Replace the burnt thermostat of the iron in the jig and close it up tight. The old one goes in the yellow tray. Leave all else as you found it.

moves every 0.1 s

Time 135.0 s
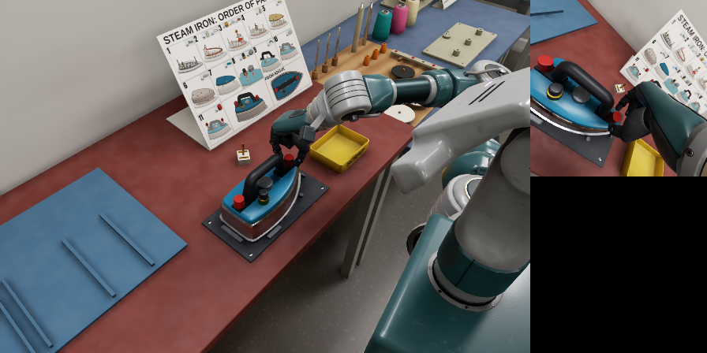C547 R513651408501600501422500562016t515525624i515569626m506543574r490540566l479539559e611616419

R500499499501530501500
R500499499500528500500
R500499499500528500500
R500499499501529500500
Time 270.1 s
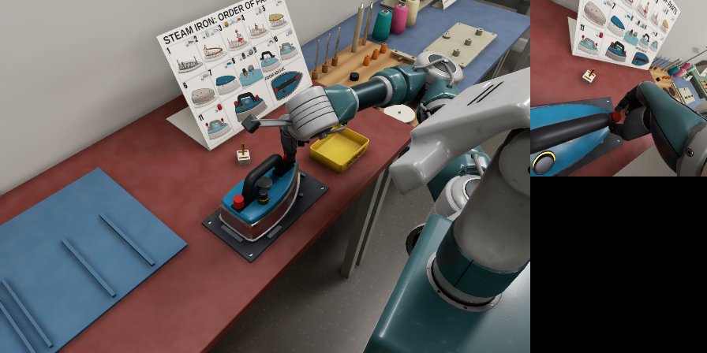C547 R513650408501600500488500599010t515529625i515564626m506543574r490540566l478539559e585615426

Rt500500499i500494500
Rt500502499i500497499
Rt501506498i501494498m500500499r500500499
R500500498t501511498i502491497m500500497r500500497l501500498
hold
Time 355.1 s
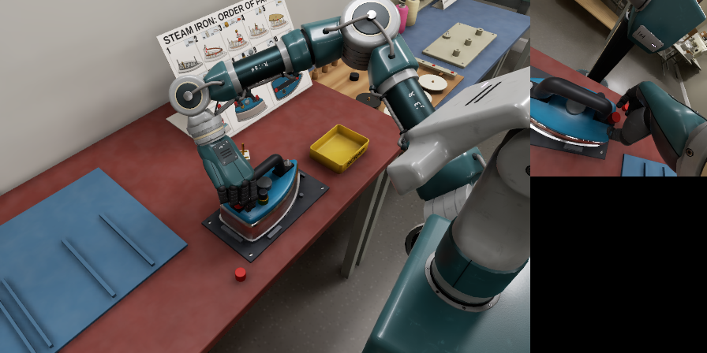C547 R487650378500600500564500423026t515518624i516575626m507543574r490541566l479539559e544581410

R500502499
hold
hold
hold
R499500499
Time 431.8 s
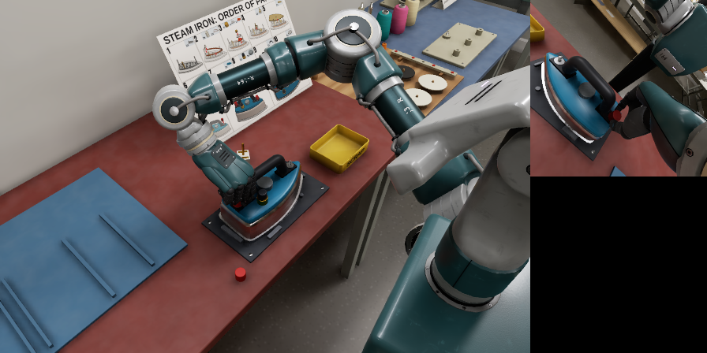C547 R486651379500600500589500455007t514533624i515563625m507545563r490542556l478542551e537587410

R500499500501482500500
R500500500500482500500e491497493
R500500500500484500500
R500499500501490500500
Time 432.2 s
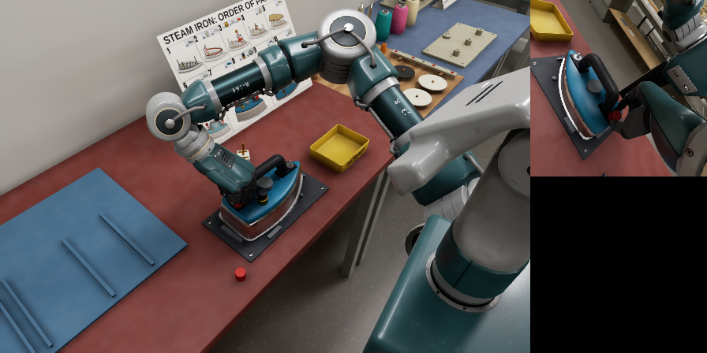C547 R486651379500600500598500479006t514533624i515563626m507545563r490543556l478542551e534586407

R500500500501496500500
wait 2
Rt501506498i501493498
Rt500501500i500499500
Rt500499500i500501500
Rt500498500i500501500
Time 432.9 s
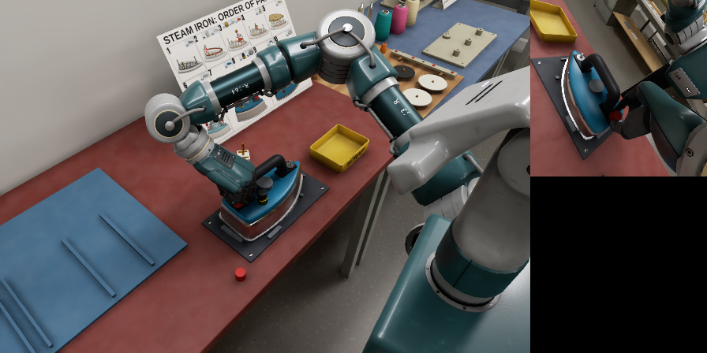C547 R486651379500600500598500480008t514531624i515565626m507545563r490543556l478542551e534585407

Rt501498500i500502500
Rt501497500i500502500
Rt501495500i500504500m500499504r500499502l500499501
Ri500502500m500498507r500498506l501498505
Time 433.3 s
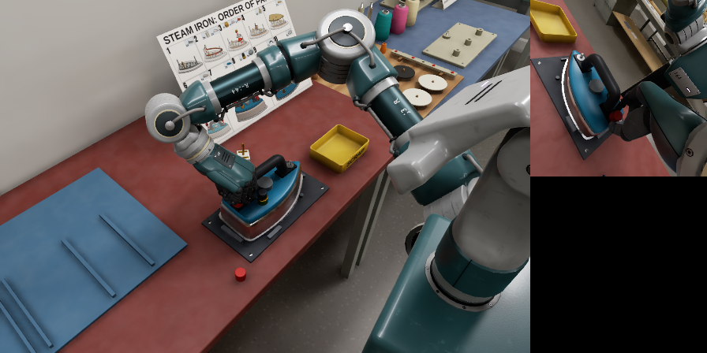C547 R486651379500600501598500480014t515527624i515568626m507544565r490542557l478541552e534585407

Ri500501499m499498507r500499504l500499503
Ri500499499m499500506r500497504l500499505
Rr500498504l500499504
Rm500500502
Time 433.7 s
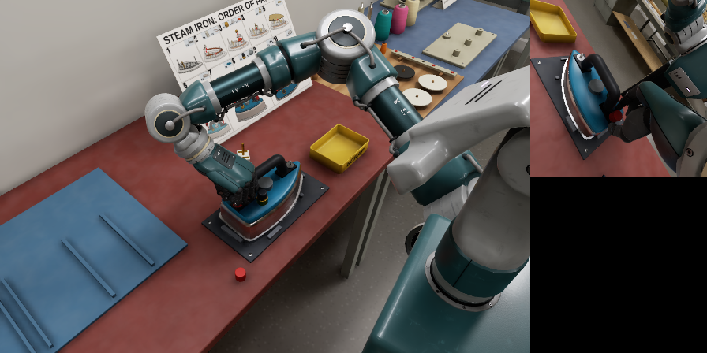C547 R486651379500600501598500480015t515526624i515568625m506543572r490539563l478539558e534585407

R501499498500503500500m500500502
R501499498500510500500r500500502l501500501
R500500499500515500500
R500500499500517500500m500501501r500501501
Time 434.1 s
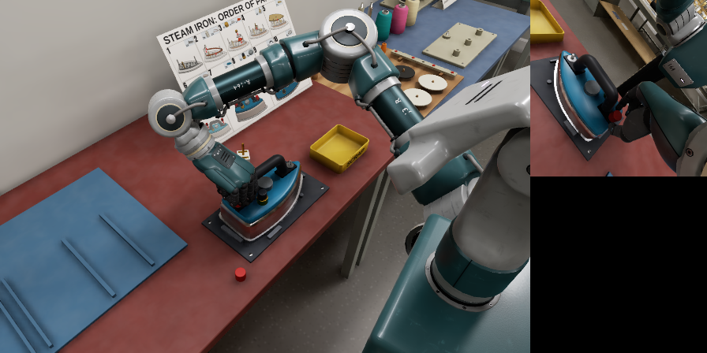C547 R486651379500600500594500465015t515526624i515568625m506543573r490539566l479539559e535586408

R500500499500518500500r500501501
R500499498500518500500
R500499498500517500500
R501499498500517500500
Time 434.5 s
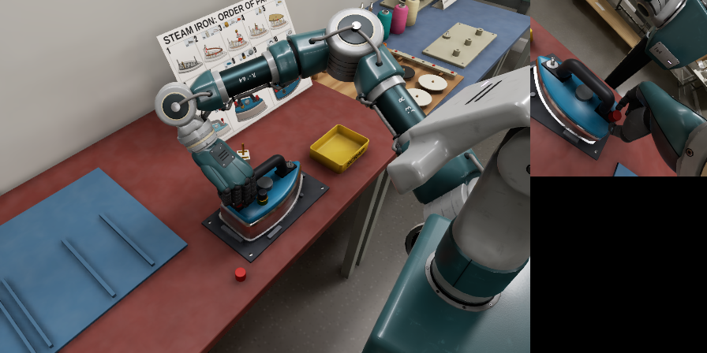C547 R486651379500600500581500441015t515526624i515568625m506543574r490540566l479539559e538586410

R501499499500517500500
R500500499500517500500
R500500498500517500500
R500500498500517501500
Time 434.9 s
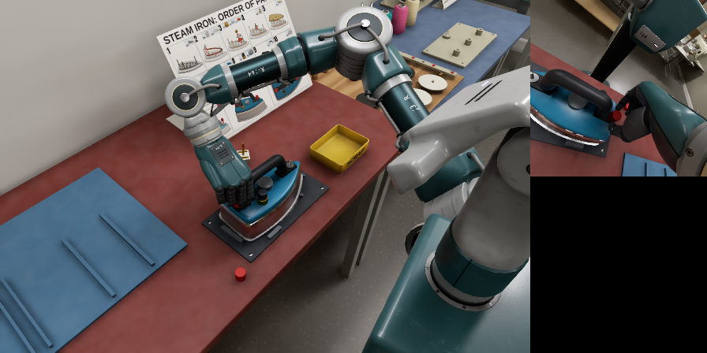C547 R486651379501600500563500423015t515526624i515568625m506543574r490540566l479539559e543587413

R500499499500517501500e512497504
R501499499500517500500
R501499498500517500500
R500499498500517500500
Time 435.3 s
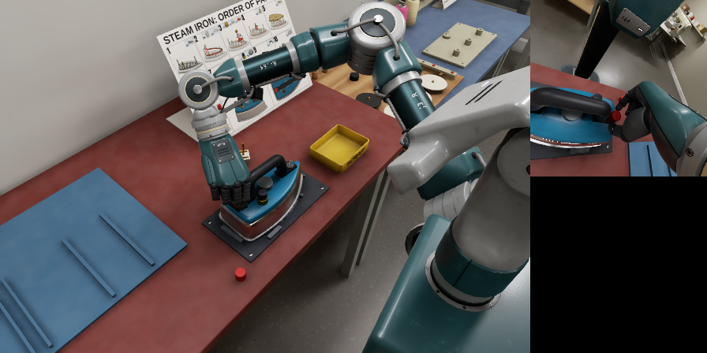C547 R486651379500600500541500409015t515526624i515568625m506543574r490540566l479539559e548585414

R500499498500514500500
hold
R500500499
R500500499500500500500
hold
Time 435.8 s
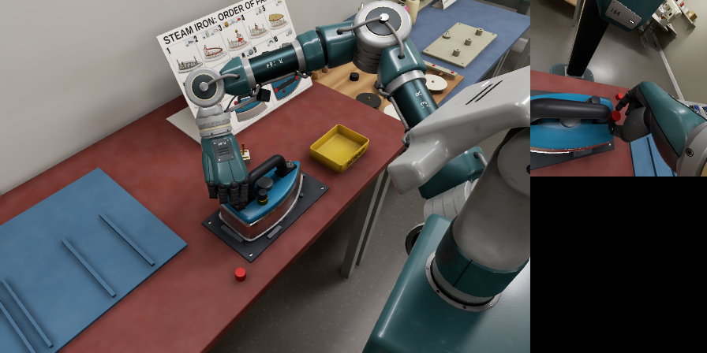C547 R486651379501600500532500405015t515526624i515568625m506543574r490540566l479539559e551585415

Rt500505500i500496500
hold
Rt500505500i500496500
Rt500504500i500496500
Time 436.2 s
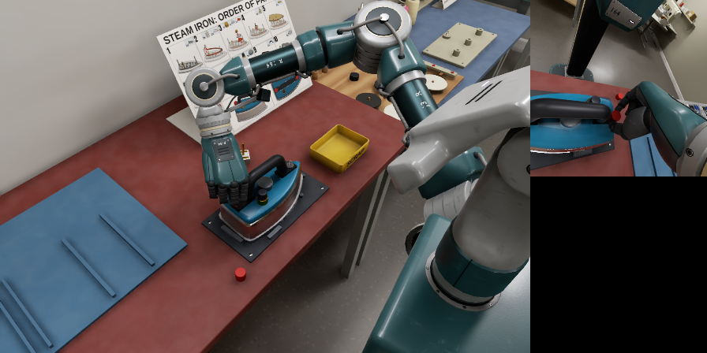C547 R486651379501600500532500405009t515530625i515564625m506543574r490540566l479539559e551585415

Rt500499500i500496500
Rt500501500i500499500
Rt500506499i500496499m500500499r500500499
Rt501511497i501492497m500500497r500500497l500500498
Rt501513496i502490497
Rm500500497r500500497l500500497
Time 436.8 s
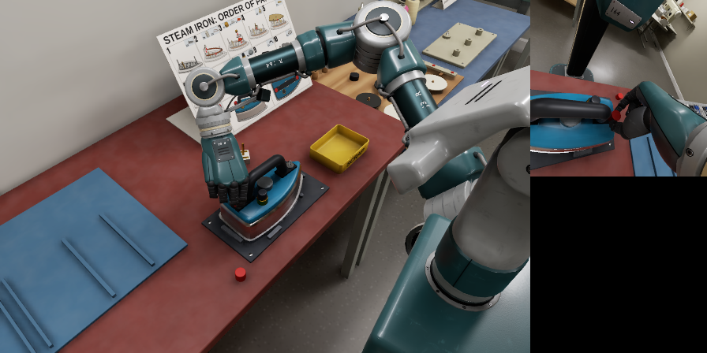C547 R486651379501600500532500405006t515532624i515562625m506544572r490540564l479539558e551585415

Ri502489497m500500497r500500497
Rm500500497r500500497l501500498
Rm500500497r500500497l501501498
hold
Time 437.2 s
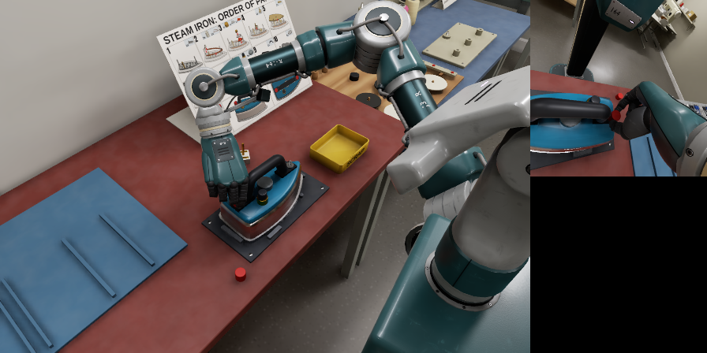C547 R486651379501600500532500405006t515532624i516562625m506544568r491540560l479540555e551585415

R501499499500497500500m500500497r500500497l500500498
R501499498500490500500
R501499498500484500500t502512497m500500497r499501498l500500498
R501499498501483500500
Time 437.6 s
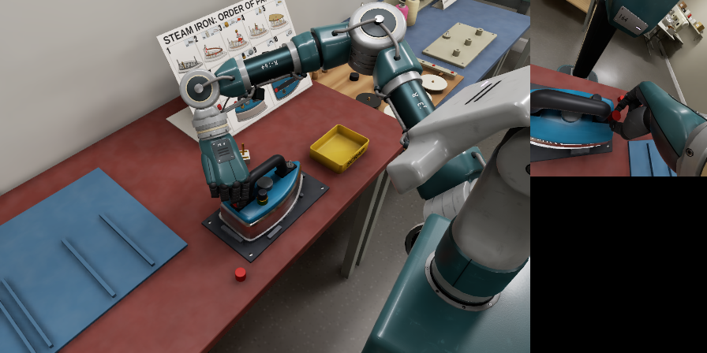C547 R486651379501600500545500411006t515532624i516562625m507544565r490540558l479540553e548586415

R501499498501483500500
R501500499500482500500i501490497m500501498r500501499l500501499
R500500499500482500500
R500500499500483500500
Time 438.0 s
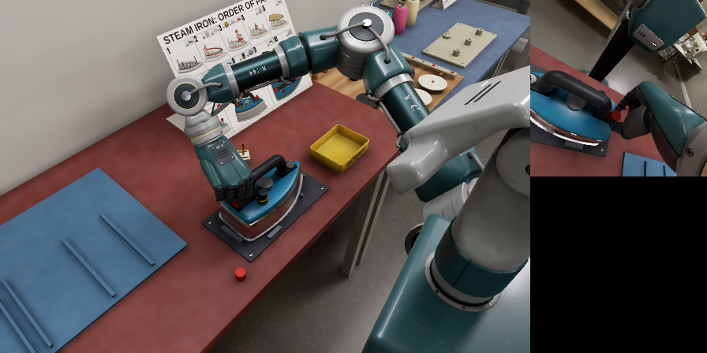C547 R486651379500600500567500425007t515532624i515562625m507545563r490541557l478541551e543587413

R501500499500483500500r500502499l500501499e488498493
R501500499501483500500
R500499499501483500500t501511497i501491497
R500500500500483500500i501490497
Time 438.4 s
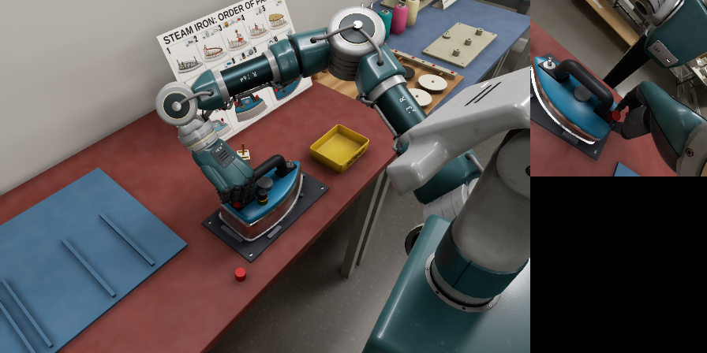C547 R486650378500600500583500445007t515532624i515562625m507545562r490543556l478542551e538586410

R501500500500483500500
R501500499501483500500t501509497
R500500499501482500500t502510497i502489497
R500500499500482500500t502511497
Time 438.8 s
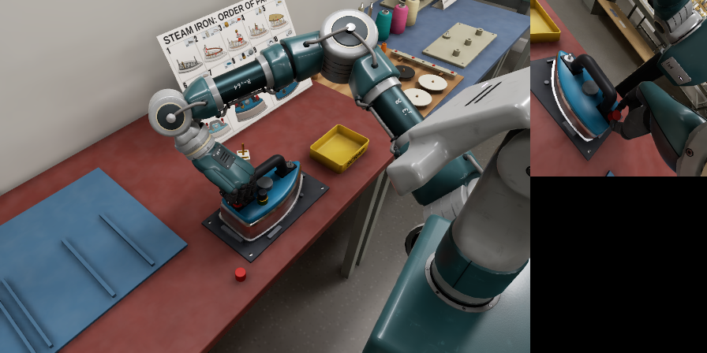C547 R486651379500600500595500468007t515532624i515563625m507545562r490543556l478542551e535586408

R500500500500486500500
Ri502488496
hold
hold
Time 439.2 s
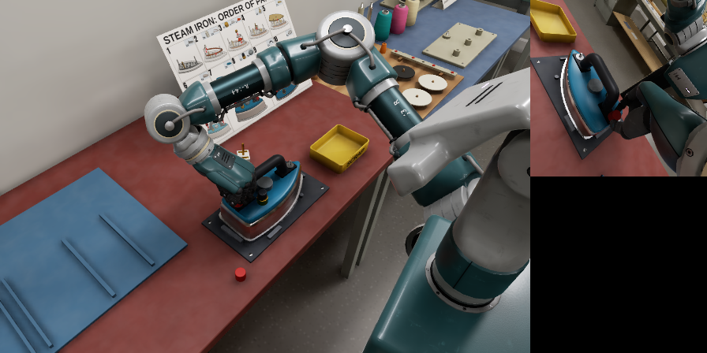C547 R486651379500600500598500481006t514533624i515563625m507545562r490543556l478542551e534586407

R500500499500500500500
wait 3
Rt502507498i501493498
Rt500502500i500498500
Rt500499500i500501500
Rt500498500i500501500
Rt500498500i500501500
Rt500497500i500502500
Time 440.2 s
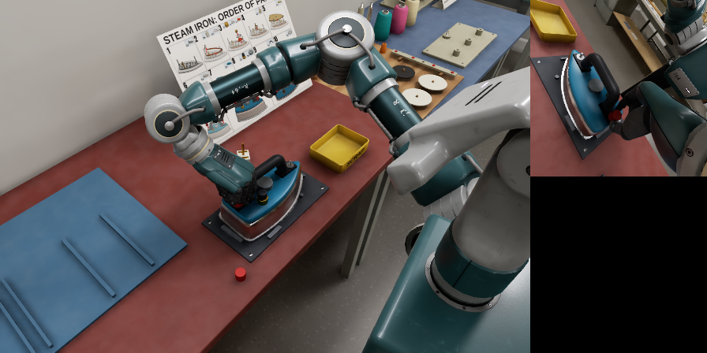C547 R486651379500600500598500481010t514530624i515566626m507545562r490543556l478542551e533586407

Rt500497500i500503500
hold
Rt501497500i500501500m500499504r500498504l500498503
Rm500498507
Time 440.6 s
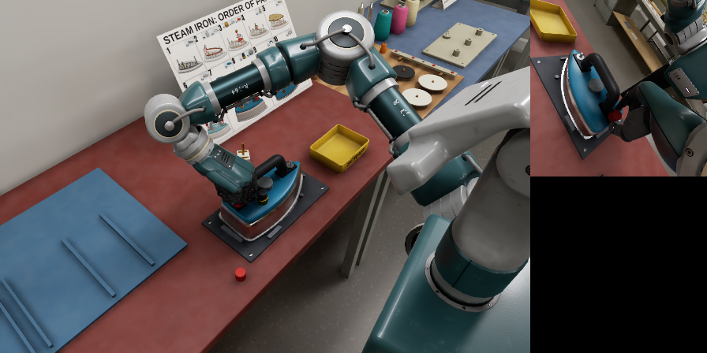C547 R486651379500600500598500481014t515527624i515568626m507544565r490542558l478541552e533586407

Rm500498508r500498507l501498506
Rm500500505l501500504
R501499499500502500500m500501504r500500504l500500502
R501499498501509500500m500501503r500500502l500500502
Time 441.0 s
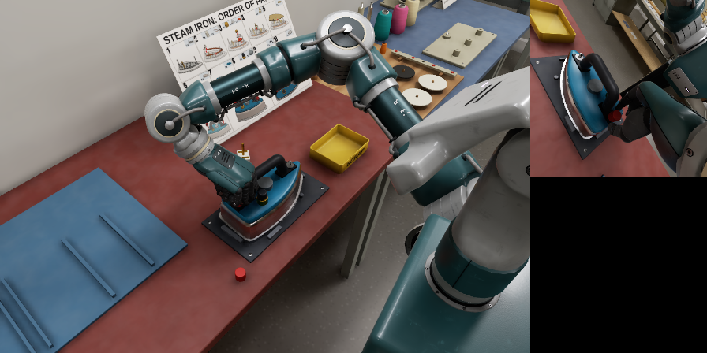C547 R486651379500600500598500478015t515526624i515568626m507543572r490541564l478540557e534586407

R501500498501515500500r500500502
R500500499500517500500m499500502
R500500500500517500500r500500501l500500501
R500500499500517500500m500500501l500500501
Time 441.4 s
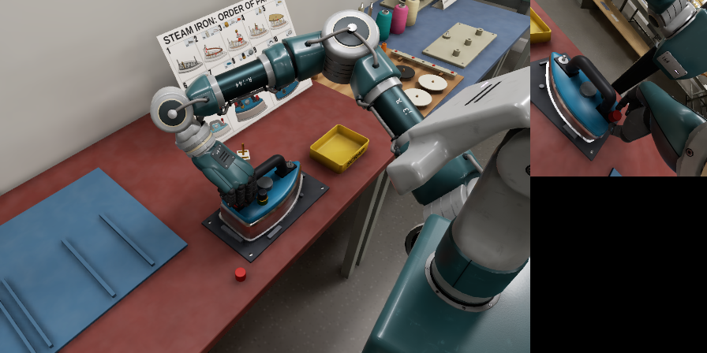C547 R486651379500600501589500454015t515526624i515568626m506543574r490541566l478540559e536587409

R501499499500517500500
R500499498500517500500
R500500498500517500500
R501500498500517500500
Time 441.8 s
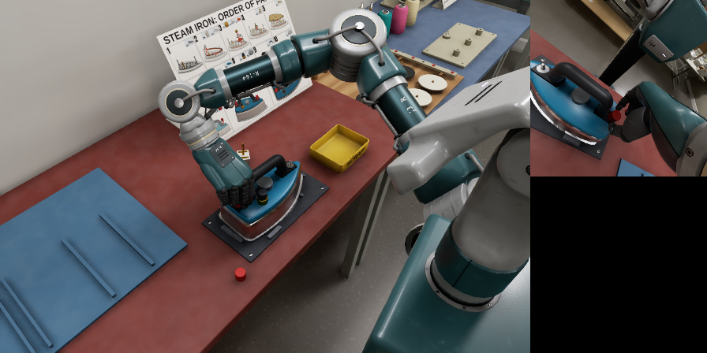C547 R486651379501600501574500433015t515526624i515568626m507543574r490541566l478540559e540587411

R501500499500518500500e512498505
R501499499500518501500
R501499499500517501500
R501500499500517500500
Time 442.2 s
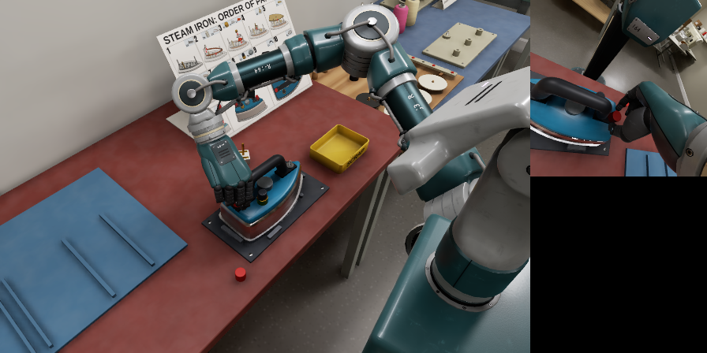C547 R486651379500600501554500416015t515526624i515568626m507543574r490541566l478540559e546586414

R500500499500517500500
R500500498500517500500
R501499498500515500500
R501499499500508500500
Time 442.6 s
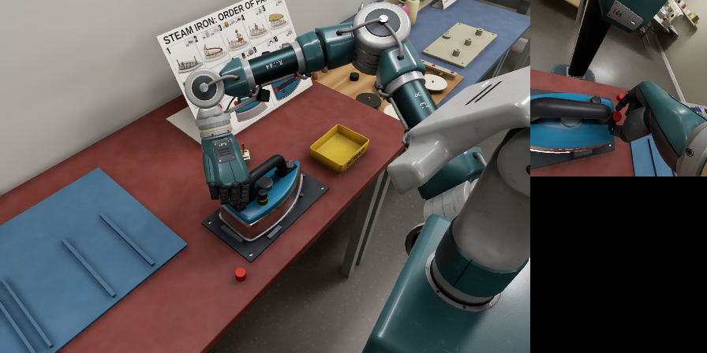C547 R486651379501600500533500406015t515526624i515568626m507543574r490541566l478540559e551586416

hold
hold
Rt500504500i500495500
Rt500505500i500494500
Rt500505500i500494500
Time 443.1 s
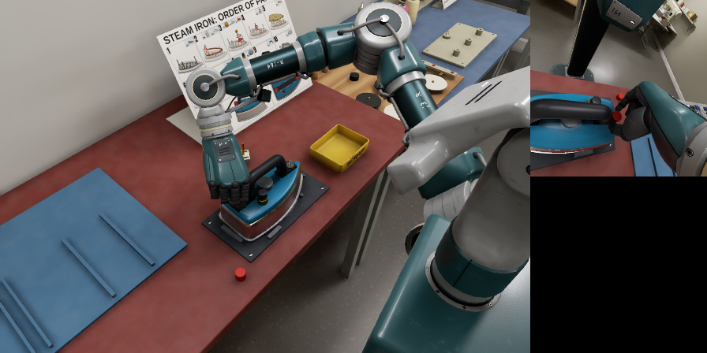C547 R486651379501600500533500406010t515529624i515564626m507543574r490541566l478540559e551586416

Rt500504500i501494500
Rt500499500
Rt501504499i501495498m500500499
Rt501509498i501491497m500500497r500500498l501500498
R500500499t501513496i501489496r500500497
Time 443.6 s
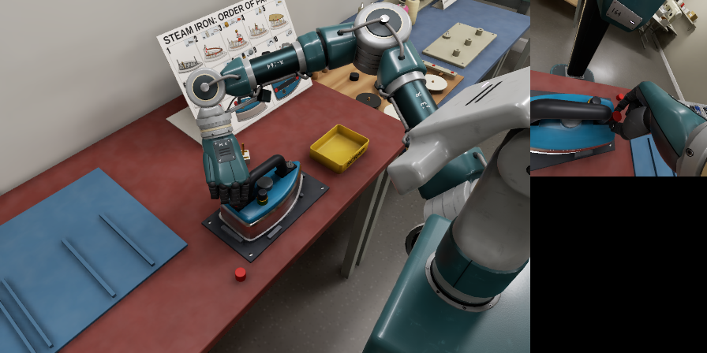C547 R486651379501600500533500406006t515531624i515561626m507544572r490541565l479540558e551586416

Rm500500497l501500497
Ri502488496m500500497r500500497
Rt501511497m500500497r500500497l500500498
Rm500500497r500500497l500500498
R500499498500498500500
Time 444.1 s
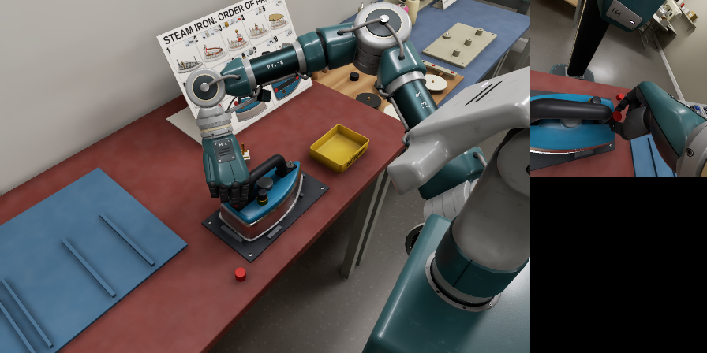C547 R486651379501600500533500406006t515531624i515561625m507544568r490540560l479540555e551586416

R500499498500492500500m500500497r500500497l500501498
R500499499500486500500
R500499499500483500500m500500497l500501498
R500499499500482500500m500500497r499501498l500501498
